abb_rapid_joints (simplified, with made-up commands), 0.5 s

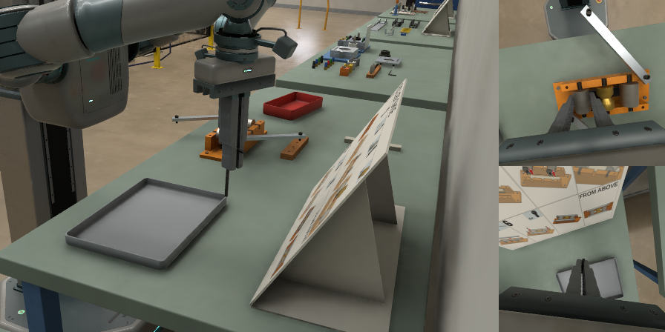R joints 111 44 -95 67 -80 105 -134, 694 -420 156, 0 0 -100, -39 -92 0, 4. L joints 117 12 -108 106 -67 72 87, 512 -26 40, 0 0 -100, -1 100 0, 38. Torso joints 545. Base. Camera 986 -1111 467, -33 86 -39, 93 37 5
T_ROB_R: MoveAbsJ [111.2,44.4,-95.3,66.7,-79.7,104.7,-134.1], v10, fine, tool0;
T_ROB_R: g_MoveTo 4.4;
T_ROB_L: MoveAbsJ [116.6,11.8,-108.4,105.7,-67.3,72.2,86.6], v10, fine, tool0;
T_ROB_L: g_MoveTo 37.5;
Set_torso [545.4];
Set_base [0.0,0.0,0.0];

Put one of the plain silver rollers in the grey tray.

T_ROB_R: MoveAbsJ [111.3,44.5,-95.3,66.9,-79.7,104.7,-134.0], v10, fine, tool0;
T_ROB_R: g_MoveTo 0.0;
T_ROB_L: MoveAbsJ [118.6,12.2,-106.5,104.6,-64.6,74.5,85.4], v20, fine, tool0;
T_ROB_L: g_MoveTo 27.4;
